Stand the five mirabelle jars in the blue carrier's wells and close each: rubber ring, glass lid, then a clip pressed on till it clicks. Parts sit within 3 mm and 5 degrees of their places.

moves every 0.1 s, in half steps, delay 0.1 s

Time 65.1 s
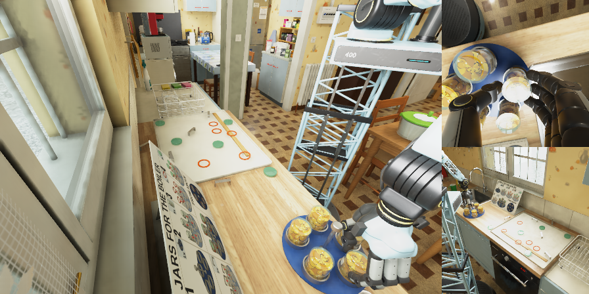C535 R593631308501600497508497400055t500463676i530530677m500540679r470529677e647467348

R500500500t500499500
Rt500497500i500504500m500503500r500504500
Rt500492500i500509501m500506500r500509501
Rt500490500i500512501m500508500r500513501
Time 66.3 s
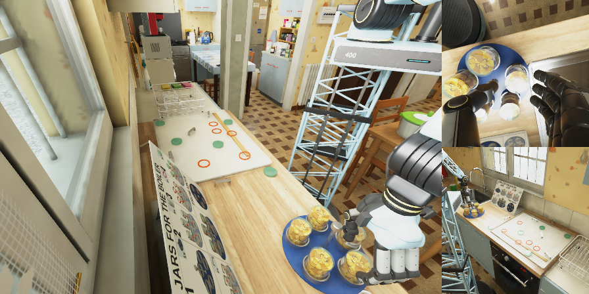C535 R592622309501600497508497400070t500453676i530545678m500545678r470544678e648461350

R479460551e484452518
R480482547e482470513
R486494533e485484507
R494500516e492498502
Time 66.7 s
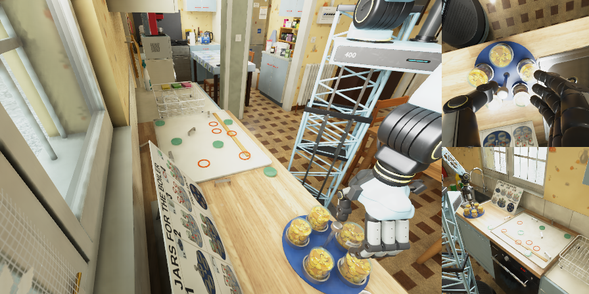C535 R589614319501600497508496400070t500453676i530545678m500545678r470545678e646450354

R498500505503500501500
hold
hold
R500500500i500501500r500501500
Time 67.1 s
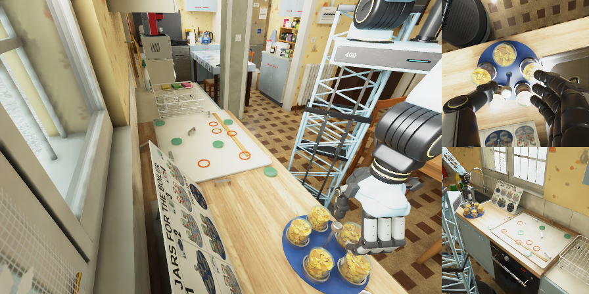C535 R588614320500600498508498400070t500453676i530545678m500545678r470545678e646450354

Rt500492502i500512501m500507502r500515502
Rt500477504i500538501m500523504r500536501
Rt500463502i500566488m500537502r500558491
Rt500465499i500562481m500536498r500561479
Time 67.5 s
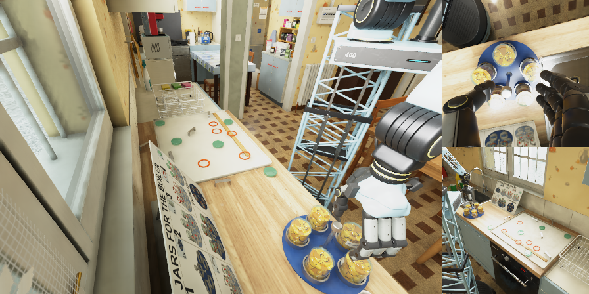C535 R588614320500600498508498400097t500440679i530569681m500560681r470569681e646450354

Rt500475496i500541479m500524496r500535485
Ri500519486m500511497r500518489
Rt500493498i500506495r500509493
Ri500505496r500508494
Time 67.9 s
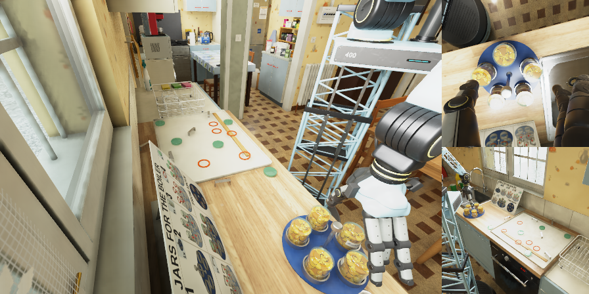C535 R588614320500600498508498400153t500411677i530621660m500590678r470617663e646450354

R500496500t500500499m500498500r500507495
R499482503t500506500m500495500
R496470511t500509500m500492500
R486468537t500510499m500490499
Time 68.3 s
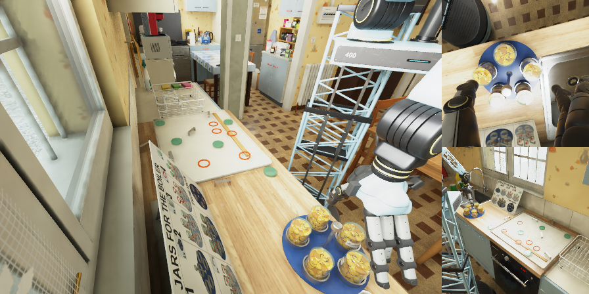C535 R588612320500600498509498400151t500412677i530623659m500586679r470624657e647449355

R474474563t500509499m500490499
R462486590t500508499m500490500
R455494609500498500500t500507499m500490500e426460530
R452500617502496499500t500506500m500489500e416466532
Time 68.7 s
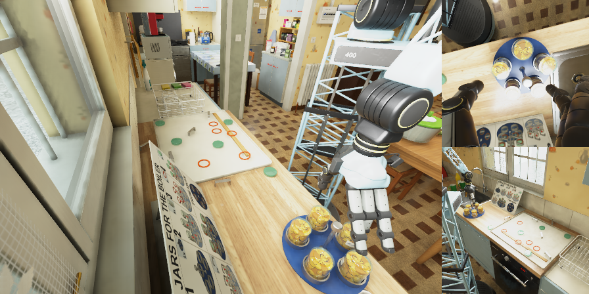C535 R582607335500600497509497400128t500423676i530623659m500574678r470623658e640440360

R454506616t500507500m500488500e408472535
R455508613502498499500t500507500m500489500e404478540
R456510610t500508500m500489500e415486535
R456510610502498499500t500508500m500489500e432498525
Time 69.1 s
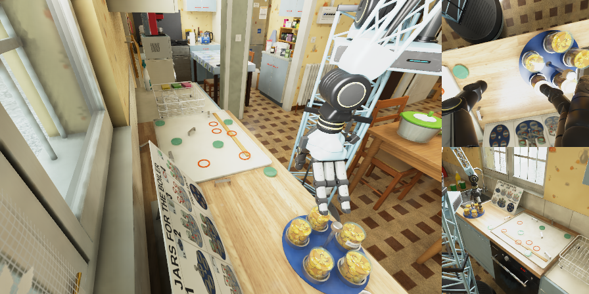C535 R572609360500600498511498401106t500430676i530623659m500560678r470623658e620433368

R458514610502496499500t500509500m500488500e442508518
R456516610t500509500m500488495e427508529
R455516613502498499500t500509500m500488490e411506541
R452516617502496499500t500509500m500496495e407508547
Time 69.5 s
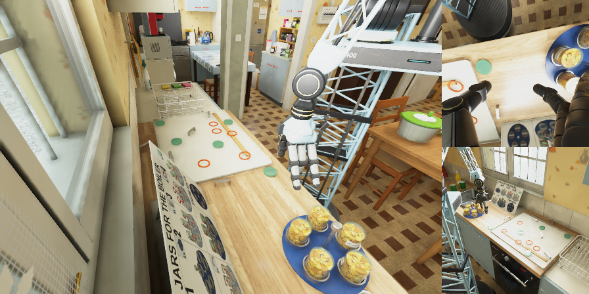C535 R563612384500600498513498401082t500439676i530623659m500545675r470623659e604433375

R454516616t500509500m500497495e414514544
R455518613500496500500t500509498m500499497e424522537
R455518613501496502500t500510494e432528534
R455520613503496501500t500510491m500500499
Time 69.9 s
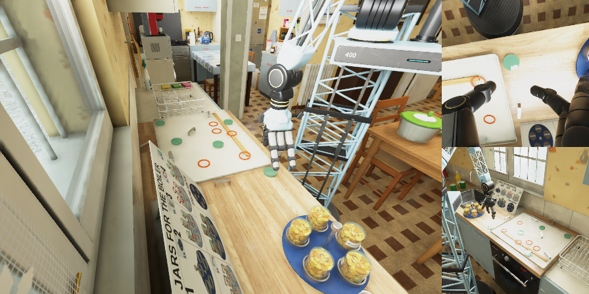C535 R553615408500600498516498401067t500450675i530623659m500539668r470623659e585436384

R454518611t500505501i500501499m500493498r500500499
R460516595500498500500t500499500i500502498m500501500r500502498
R467514577500498500500t500502495m500501500r500502498
R472514568t500505497i500501499m500495499r500502498e483552482
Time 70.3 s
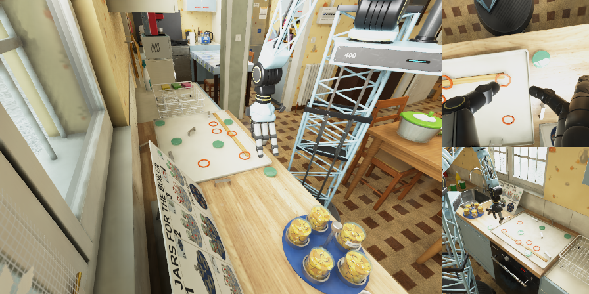C535 R544619431500600499518499402058t500456672i530622659m500537667r470621660e572443392

R476514562t500501496i500503498m500501500r500504497e514584434
R479512556503498501500t500500497i500504497r500505496e530604416
R478510552i500503497r500504496e530612422
R477510555501498502500i500501499e525620436
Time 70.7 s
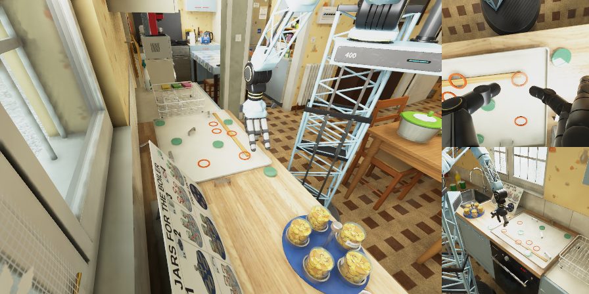C535 R540622444501600500520499402056t500459666i530625657m500538667r470624657e571459383

R477512555r500501499e521624446
R478514552i500502498r500502498e517626459
R476514553r500505496e512628473
R477514555501498502500e506624484
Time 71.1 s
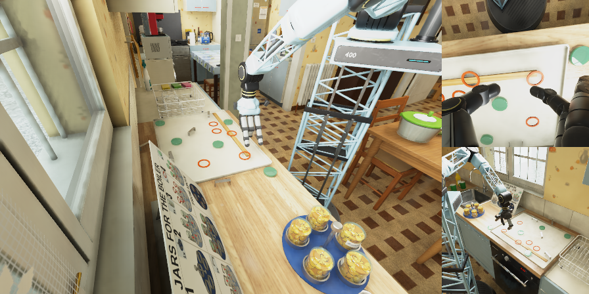C535 R535624455501600500520499402057t500459665i530623659m500539667r470622660e575484371

R478512557r500502498e505620496
R476514557e499618507
R476518562499498503500e492622521
R475520564e489618529
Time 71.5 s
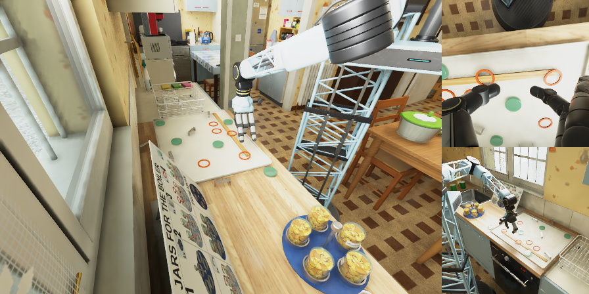C535 R530627468501600500521500402057t500459665i530623659m500539667r470625657e576510370

R471522571e485614540
R469526576501500502500e479608554
R473530565e479584551
R483530545e484554538
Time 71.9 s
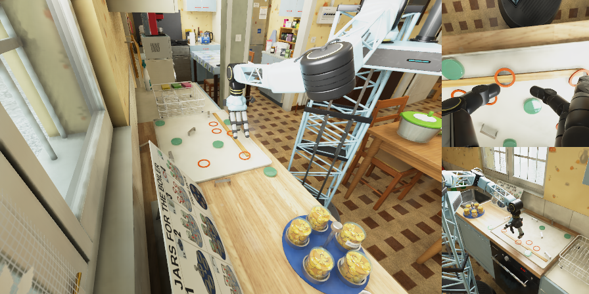C535 R524632483501600500522500402057t500459665i530623659m500539667r470625657e573535379

R491522524e491528519
R497512508
R501504502
hold
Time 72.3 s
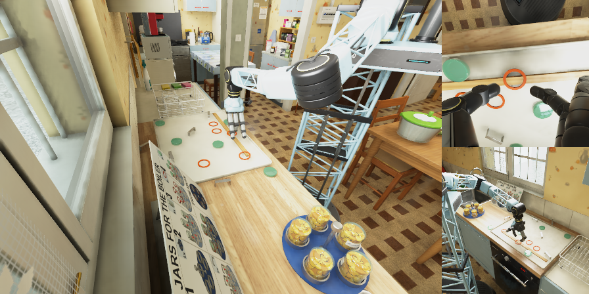C535 R522636487500600500522500402057t500459665i530623659m500539667r470625657e570542385

hold
hold
hold
R500504500
R500524500
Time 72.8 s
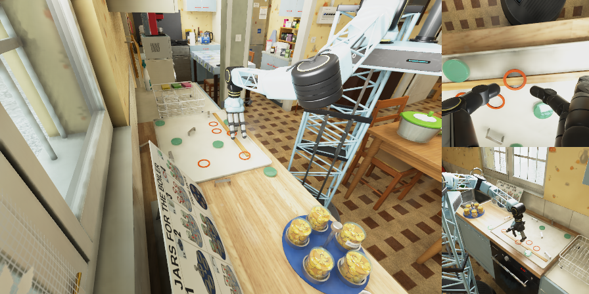C535 R522637487500600500522500402057t500459665i530623659m500539667r470625657e570542385

R501544502
R502546504
R501534502e496504506
R500520500
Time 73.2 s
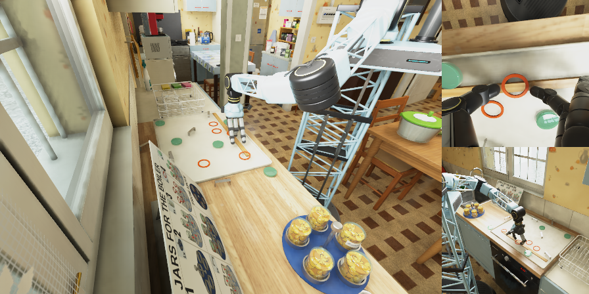C535 R523645488500600500522500402057t500459665i530623659m500539667r470625657e571545386

R499516498
R499516498m500501501
Rt500501499i500502498m500498498
Rt500505494m500494494
hold
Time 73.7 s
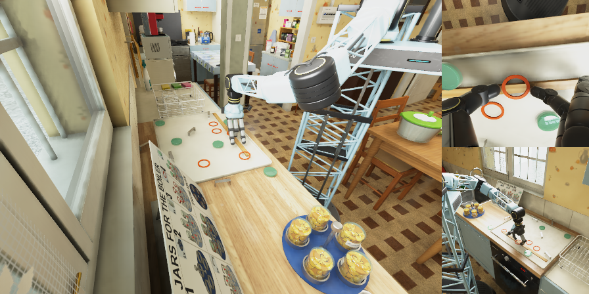C535 R523645488500600501522501402057t500459663i530622659m500539665r470625657e570545386

R500510496m500495496
R501502497m500501501
Rt500501500
R500498500t500498505m500498500
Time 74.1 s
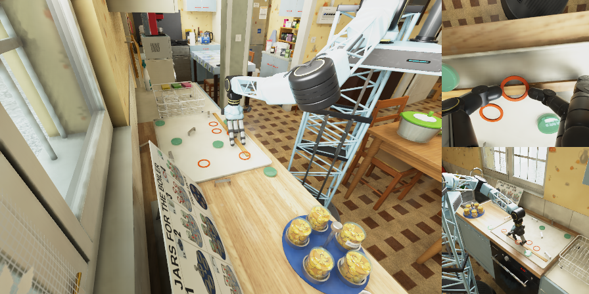C535 R523647488500600500522500402047t500463657i530622660m500534660r470625657e570545386

R500498500t500500504i500500499m500494497r500495504
R502496499t500501503i500496503r500493506
R502492499t500503499i500494504m500493498r500493506
R500488500t500505498i500495504r500492506
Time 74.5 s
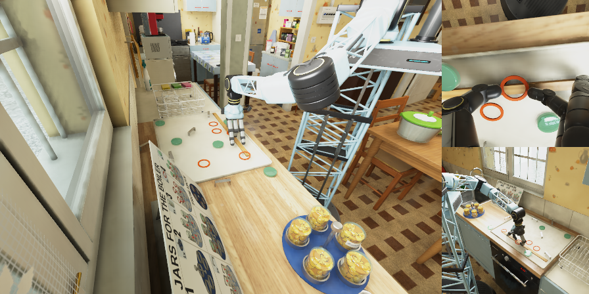C535 R523646488500600500522500402047t500462661i530618663m500532660r470621660e570545386

R500480500t500505497i500497502r500492506e503498497
R500476500i500498501r500492506e505498496
R500484500i500498501r500492505
R500494500r500492505
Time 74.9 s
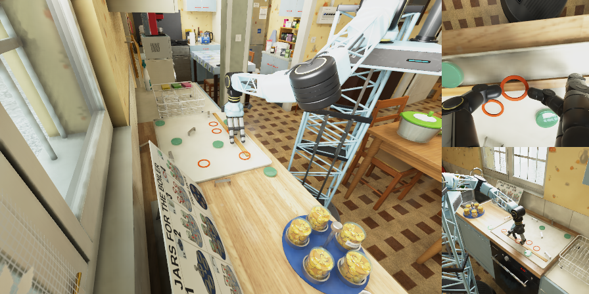C535 R523642487500600500522500402047t500462661i530608670m500533660r470612667e570544386

Ri500503498r500492505
Rr500492504
R502496499
R505478491
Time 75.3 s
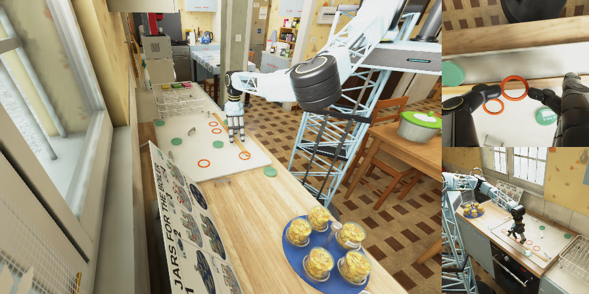C535 R523641487500600500522500402047t500462660i530604673m500533660r470602673e570544385

R512462474i500503498r500496502e518480472
R532456439e547472445
R550462407500498500500e577464423
R557468390500496500500e595458415
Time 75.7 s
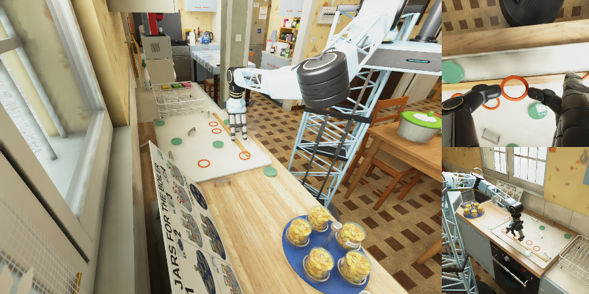C535 R526635481500600500522500402047t500462660i530605672m500533660r470596676e575540379

R558474387499496498500e602460420
R557478390501496497500e607458427
R557480390501496497500e612456433
R558482387499496498500e616454440
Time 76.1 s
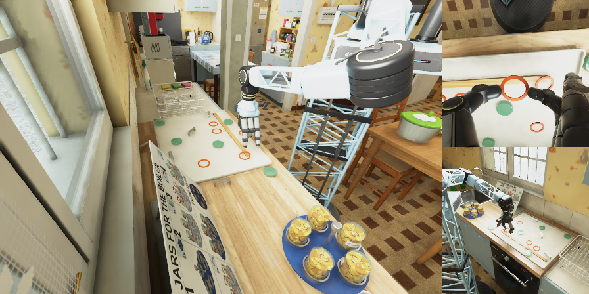C535 R537629458499600501525501403047t500462660i530605672m500533660r470595676e597531361

R558482387499494498500e619452448
R557484388499494498500e622452455
R557484388499494498500e622452464
R559484389500494500500e624446472
